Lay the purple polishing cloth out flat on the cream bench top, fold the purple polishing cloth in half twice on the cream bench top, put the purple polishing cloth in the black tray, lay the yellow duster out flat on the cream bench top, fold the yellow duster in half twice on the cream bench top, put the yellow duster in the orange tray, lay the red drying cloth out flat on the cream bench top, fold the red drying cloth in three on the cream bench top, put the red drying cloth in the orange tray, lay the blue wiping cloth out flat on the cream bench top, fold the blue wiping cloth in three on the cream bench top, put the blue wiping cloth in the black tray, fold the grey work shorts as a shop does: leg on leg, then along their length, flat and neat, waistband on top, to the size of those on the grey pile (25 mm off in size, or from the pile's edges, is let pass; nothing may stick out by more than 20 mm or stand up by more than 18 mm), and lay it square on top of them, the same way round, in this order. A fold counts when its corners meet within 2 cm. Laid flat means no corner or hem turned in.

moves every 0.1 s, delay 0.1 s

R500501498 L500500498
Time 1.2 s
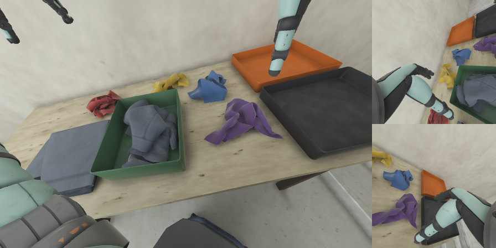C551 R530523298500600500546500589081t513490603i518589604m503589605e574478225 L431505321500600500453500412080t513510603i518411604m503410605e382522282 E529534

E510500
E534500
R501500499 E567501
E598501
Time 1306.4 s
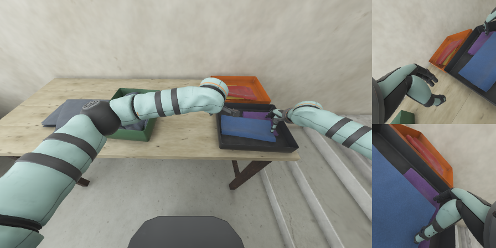C550 R607621352500600503517497599081t513489603i518585605m503590605e627562259 L527587344504598517474518405033t513484604i518438605m503438606e445559303 E500540

R496506500500500499500
R496506500
hold
hold
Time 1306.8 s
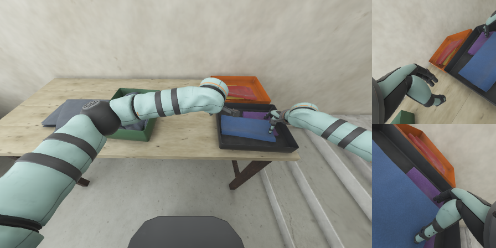C550 R606623353501600503517497599081t513489603i518585605m503590605e626564260 L527587344504598517474518405033t513484604i518438605m503438606e445559303 E500540

hold
R499501499
hold
R499501499
R499502499
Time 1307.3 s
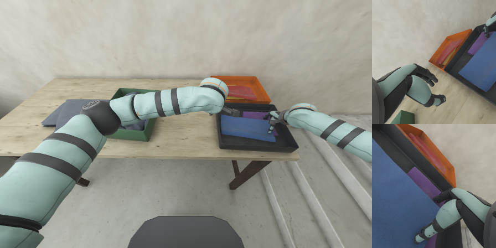C550 R606624353501600503517497599081t513489603i518585605m503590605e626564260 L527587344504598517474518405033t513484604i518438605m503438606e445559303 E500540

hold
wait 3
Rm500493501
R499501499i501496501
Rm500493501
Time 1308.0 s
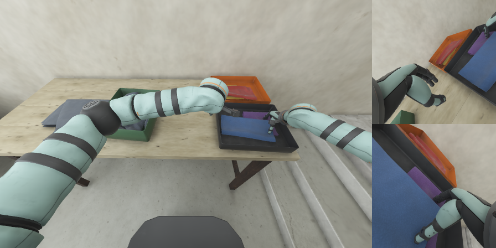C550 R606624353501600502517497599081t512489603i518585605m503588606e626564260 L527587344504598517474518405033t513484604i518438605m503438606e445559303 E500540

Rm500493500
Rm500493500
Rm500493500
Rm500493499
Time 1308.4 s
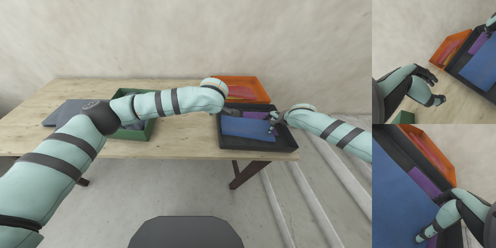C550 R606624353501600502517497599076t512489603i519578607m503578606e626564260 L527587344504598517474518405033t513484604i518438605m503438606e445559303 E500540

Rm500493499
Rm500493499
Rm500495500
Rm500495500
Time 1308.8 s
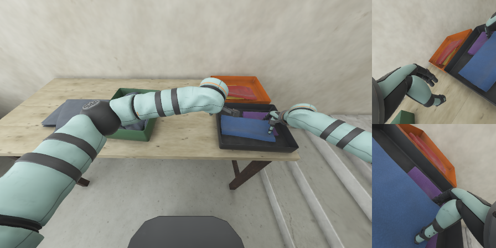C550 R605624353501600502517497599072t512489603i519578607m503570605e626564260 L527587344504598517474518405033t513484604i518438605m503438606e445559303 E500540

Rm500495500
Rm500496500
Rm500497500
hold
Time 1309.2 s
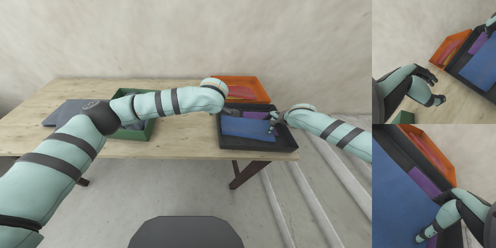C550 R606624353501600502517497599069t512489603i519578607m504564605e626564260 L527587344504598517474518405033t513484604i518438605m503438606e445559303 E500540

hold
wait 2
Rm500497501
Rm500494499
Rm500494498
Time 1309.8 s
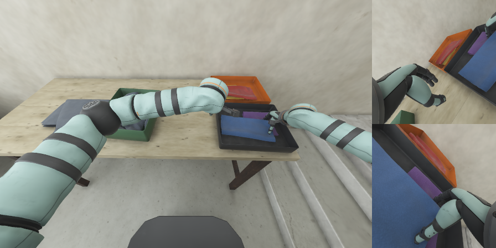C550 R606624353501600502517497599068t512489603i519579607m504561606e626564260 L527587344504598517474518405033t513484604i518438605m503438606e445559303 E500540

Rm500494498
Rm500495499
Rm500495499
Rm500495499
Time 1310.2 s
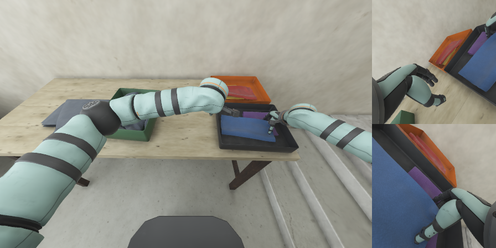C550 R606624353501600502517497599064t512489603i519579607m504553604e626564260 L527587344504598517474518405033t513484604i518438605m503438606e445559303 E500540

Rm500495499
Rm500495498
Rm500495498
Rm500495498
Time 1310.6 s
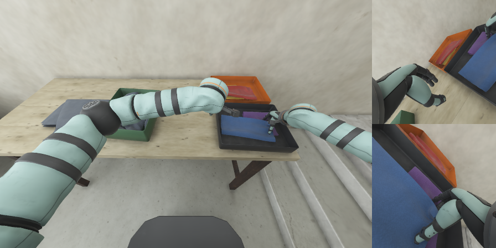C550 R606624353501600502517497599061t512489603i519579607m504547602e626564260 L527587344504598517474518405033t513484604i518438605m503438606e445559303 E500540

Rm500496499
Rm500496499
Rm500496498
hold
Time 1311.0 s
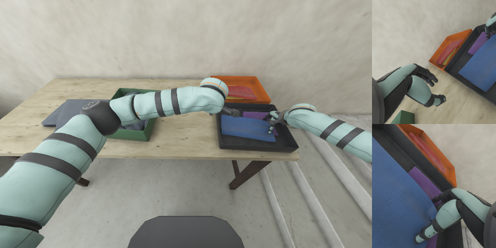C550 R606624353501600502517497599059t512489603i519580607m504542600e626564260 L527587344504598517474518405033t513484604i518438605m503438606e445559303 E500540

Rm500498499
hold
Ri500501500
hold
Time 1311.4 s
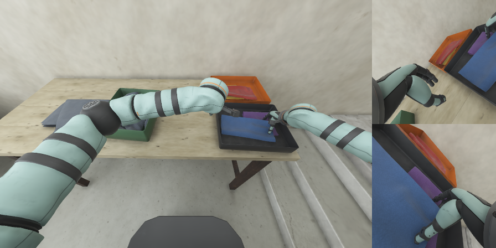C550 R606624353501600502517497599058t512489603i519580607m504539599e626564260 L527587344504598517474518405033t513484604i518438605m503438606e445559303 E500540

hold
R499499499
R499497500
hold
hold
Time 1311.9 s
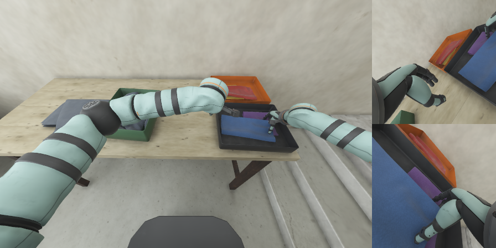C550 R605623353501600502517497599058t512489603i519580607m504539599e626564260 L527587344504598517474518405033t513484604i518438605m503438606e445559303 E500540

hold
Ri500503499m500506503
Ri500493501
Ri501493501m500505503
Ri501493501
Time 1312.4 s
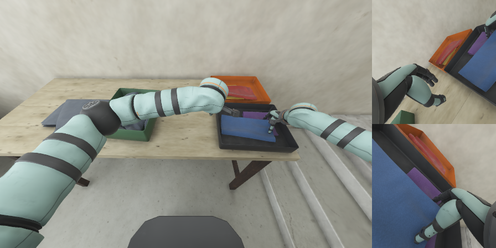C550 R605623353501600503517497599058t513489603i518575608m503544602e626564260 L527587344504598517474518405033t513484604i518438605m503438606e445559303 E500540

Ri501493501m500501502
Ri500493500m500501501
Ri499493500m500502502
Ri499493500
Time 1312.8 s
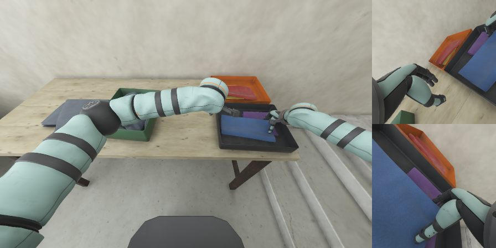C550 R605623353501600503517497599054t513489603i519564609m503546604e626564260 L527587344504598517474518405033t513484604i518438605m503438606e445559303 E500540

Ri499493499
hold
Ri500497499
Ri500495499
Ri500494499
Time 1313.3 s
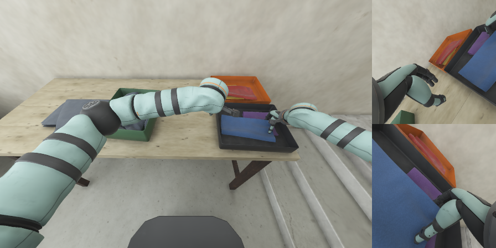C550 R605623353501600503517497599050t513489603i518556608m503548605e626564260 L527587344504598517474518405033t513484604i518438605m503438606e445559303 E500540

R500500498497500500500i500494499
R500499498494500501500
R500499499492500502500
R500499498489500502500
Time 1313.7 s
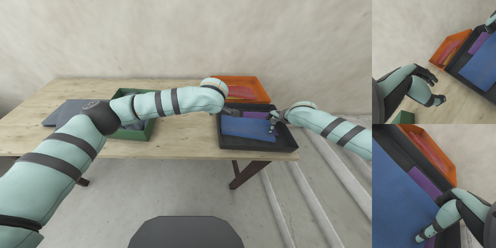C550 R606623352501600498517502599047t513489603i518550607m503548605e625563261 L527587344504598517474518405033t513484604i518438605m503438606e445559303 E500540

R499500499501500500500
R499500500506500499500
hold
hold
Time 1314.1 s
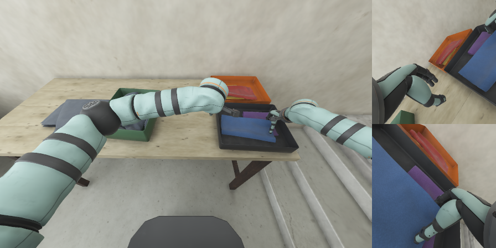C550 R606623352500600495517505598047t513489603i518549606m503548605e625563262 L527587344504598517474518405033t513484604i518438605m503438606e445559303 E500540

hold
hold
R499501499
hold
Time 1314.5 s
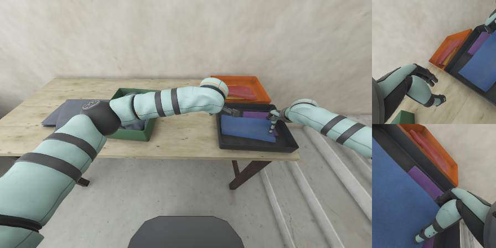C550 R606623352500600495517505598047t513489603i518549606m503548605e625563262 L527587344504598517474518405033t513484604i518438605m503438606e445559303 E500540

R499501499
R499501499
R499502499
hold
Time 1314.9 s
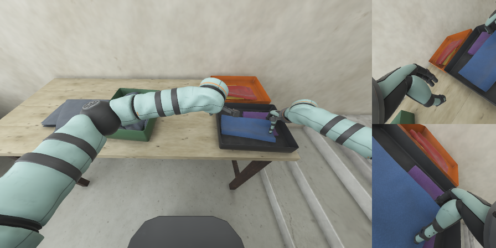C550 R606624352499600495517505598047t513489603i518549606m503548605e625563262 L527587344504598517474518405033t513484604i518438605m503438606e445559303 E500540

R499501499
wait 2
R500501500495500501500
R500500500491500501500
R499500500490500501500
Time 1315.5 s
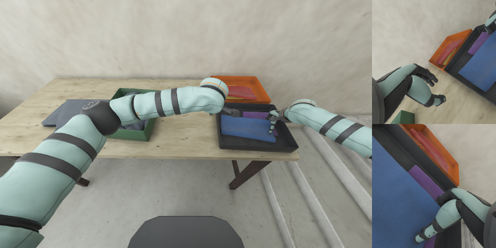C550 R606624353499600492517508598047t513489603i518549606m503548605e624563264 L527587344504598518474518405033t513484604i518438605m503438606e445559303 E500540

R499500500489500502500
R499500500489500502500
R499500500490500502500
R500500500494500501500
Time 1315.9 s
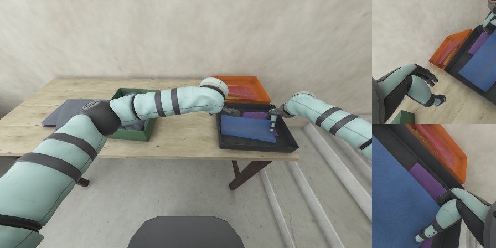C550 R606623352496597476516524596046t513489603i518549606m503548605e621563269 L527587344504598517474518405033t513484604i518438605m503438606e445559303 E500540

R499500499498500500500
hold
hold
Rt501503501
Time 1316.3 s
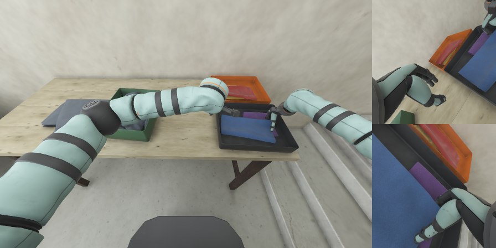C550 R606623352495595471516530594046t513489603i518549606m503548605e619563271 L527587344504598517474518405033t513484604i518438605m503438606e445559303 E500540

Rt502508502
Rt502511503
Rt502510502
Rt501508501
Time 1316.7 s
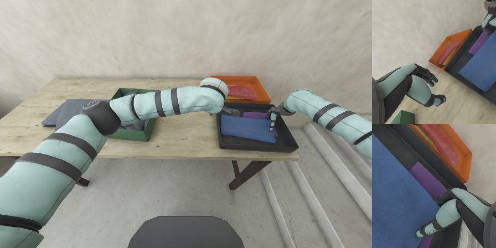C550 R606623352495595471516530594038t515498605i518549606m503548605e619563271 L527587344504598517474518405033t513484604i518438605m503438606e445559303 E500540

hold
Rt501506500
Rt501506500
Rt501507500
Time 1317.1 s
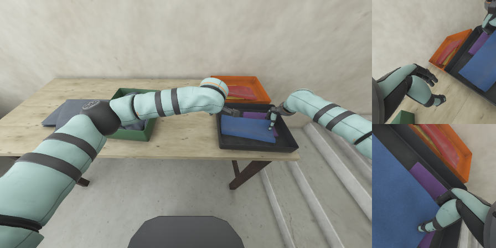C550 R606623352495596471516530594030t516506606i518549606m503548605e619563271 L527587344504598517474518405033t513484604i518438605m503438606e445559303 E500540

Rt501507499
Rt501506499
Rt501506499
hold
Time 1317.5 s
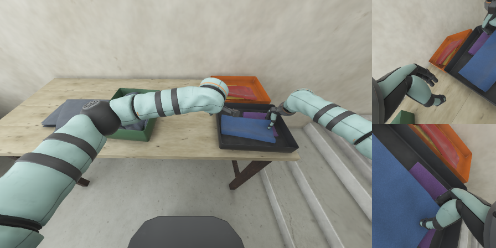C550 R606623352495596471516530594022t517514605i518549606m503548605e619563271 L527587344504598517474518405033t513484604i518438605m503438606e445559303 E500540

R499501499504500499500
R499501498508500498500
R498501497509500498500i500501500
R499501498509500498500
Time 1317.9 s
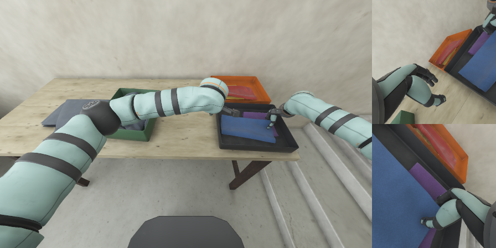C550 R606623352497598478517522596019t518517605i518548606m503548605e621563269 L527587344504598517474518405033t513484604i518438605m503438606e445559303 E500540

R499501498509500499500
R499501498508500499500i500500499
R499501499505500499500
hold
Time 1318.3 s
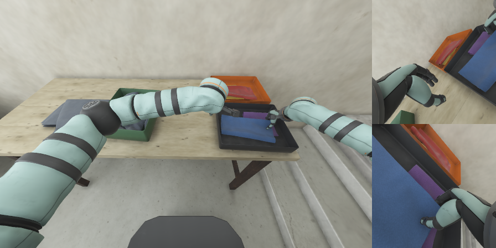C550 R606624352499600490517510598018t518517605i518548605m503548605e624563264 L527587344504598517474518405033t513484604i518438605m503438606e445559303 E500540

hold
hold
R499501499
hold
R499502499
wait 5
Rt498490500
Rt498489500
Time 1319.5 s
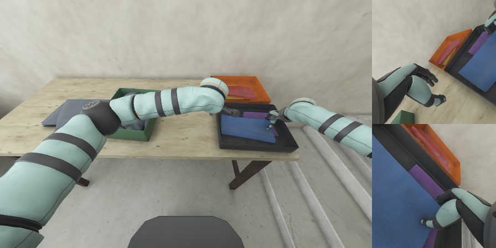C550 R606624352499600491517509598019t517516605i518548605m503547605e624563264 L527587344504598517474518405033t513484604i518438605m503438606e445559303 E500540

hold
Rt499494500
Rt499496500
Rt499496500
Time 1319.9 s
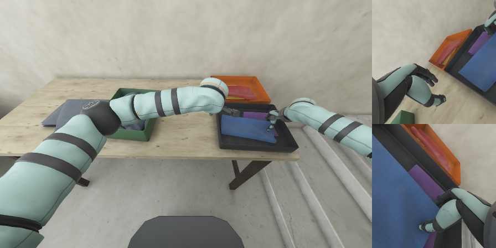C550 R606624352499600491517509598028t516506605i518548605m503547605e624563264 L527587344504598517474518405033t513484604i518438605m503438606e445559303 E500540

Rt499496500
hold
Rt500497500
Rt500497500
Rt500497500
Rt500497500
Rt499497500
R499502498503500499500t499496500
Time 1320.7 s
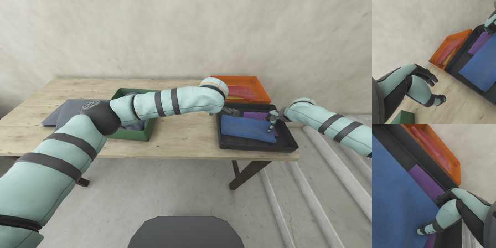C550 R606624352499600491517509598036t515499605i518548605m503547605e624563264 L527587344504598517474518405033t513484604i518438605m503438606e445559303 E500540

R499502498506499499500
hold
hold
Rt500499499
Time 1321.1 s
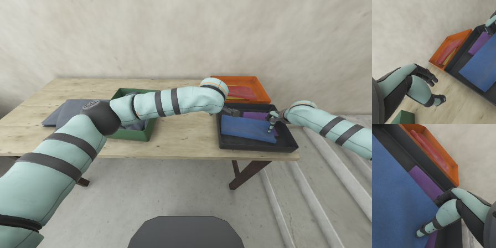C550 R606624352500600496516504599038t514496605i518548605m503547605e625564262 L527587344504598518474518405033t513484604i518438605m503438606e445559303 E500540

hold
hold
hold
Rt499497500
hold
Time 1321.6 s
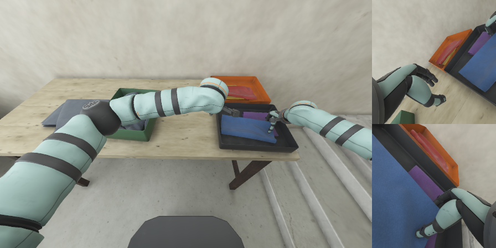C550 R606624352500600496516504599039t514496604i518548605m503547605e625564262 L527587344504598517474518405033t513484604i518438605m503438606e445559303 E500540

Rt499496499
Rt499494498
hold
hold
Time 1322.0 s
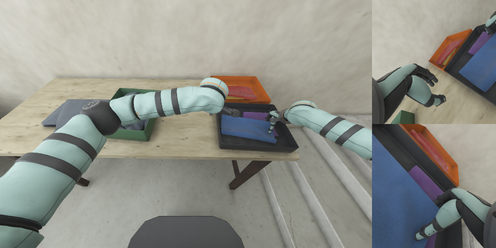C550 R606624352500600496516504599043t514491604i518548605m503547605e625564262 L527587344504598517474518405033t513484604i518438605m503438606e445559303 E500540

hold
hold
hold
R499501499498500500500
R499501499496500501500
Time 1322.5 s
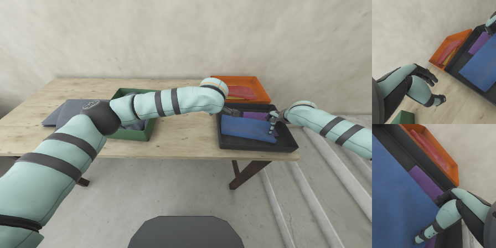C550 R606624352500600496516504599047t513488603i518548605m503547605e625564262 L527587344504598517474518405033t513484604i518438605m503438606e445559303 E500540

R499501500494500501500
R500501501493501501500
R500501501492501501500
R499500499500500500500
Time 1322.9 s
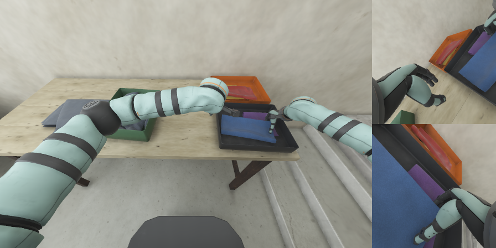C550 R606624352498599487517514598047t513488603i518548605m503547605e623563265 L527587344504598518474518405033t513484604i518438605m503438606e445559303 E500540

Ri500500501
hold
hold
hold
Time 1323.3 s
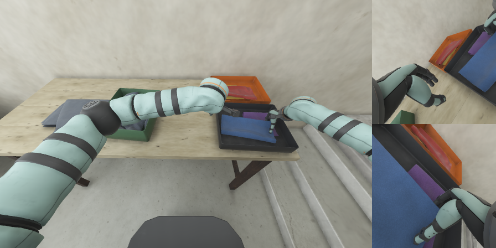C550 R606624352498599488517512598047t513488603i518547606m503547605e624563265 L527587344504598517474518405033t513484604i518438605m503438606e445559303 E500540

Rt501504502
Rt502507502
Rt502513503
Rt502513503
Rt501512502
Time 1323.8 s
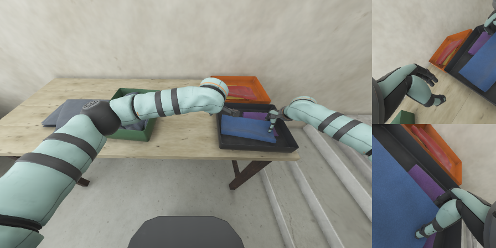C550 R606624352498599488517512598037t515497605i518547606m503547605e623563265 L527587344504598517474518405033t513484604i518438605m503438606e445559303 E500540

Rt501508501
hold
Rt501504500
Rt500504500
Rt500504500
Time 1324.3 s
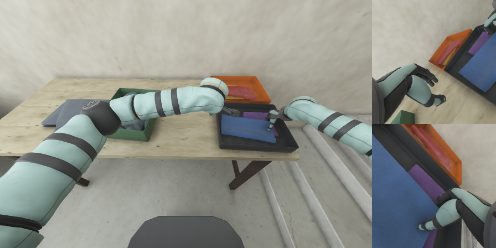C550 R606624352498599488517512598026t516508607i518547606m503547605e624563265 L527587344504598517474518405033t513484604i518438605m503438606e445559303 E500540

Rt500504499
Rt501504499
Rt501505499
Rt501506499
R499501499499500500500
R499501500495500501500
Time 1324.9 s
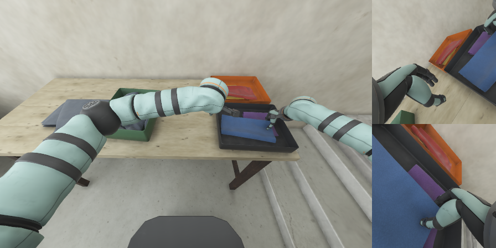C550 R606624352498599488517512598019t517516605i518547606m503547605e624563265 L527587344504598517474518405033t513484604i518438605m503438606e445559303 E500540

R500500501492500501500
R500500501491500501500
R499500500490500502500
R499500500490500502500i500501500
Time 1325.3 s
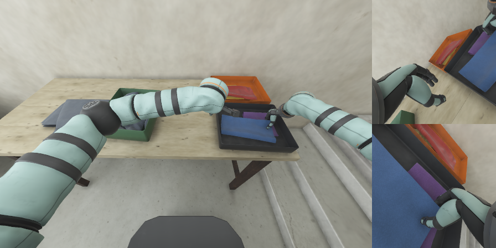C550 R606624352496597476516524596017t517517605i518547606m503547605e621563269 L527587344504598517474518405033t513484604i518438605m503438606e445559303 E500540

R499500499504500499500
hold
hold
hold
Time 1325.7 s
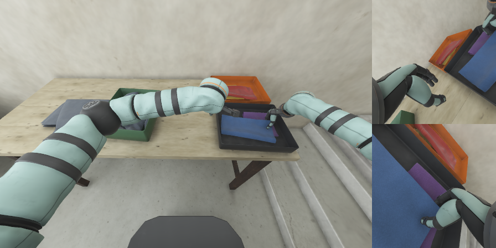C550 R606623353496597477516523596017t517518605i518547605m503547605e621563269 L527587344504598518474518405033t513484604i518438605m503438606e445559303 E500540

hold
R500501500497500500500
R500501500494500501500
R499501501492500501500
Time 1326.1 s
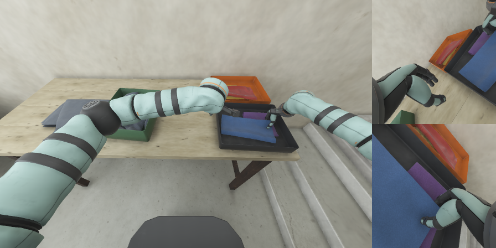C550 R606624353496596474516526595017t517518605i518547605m503547605e620563270 L527587344504598517474518405033t513484604i518438605m503438606e445559303 E500540

R499501501493500501500
R499501500496500501500
hold
hold
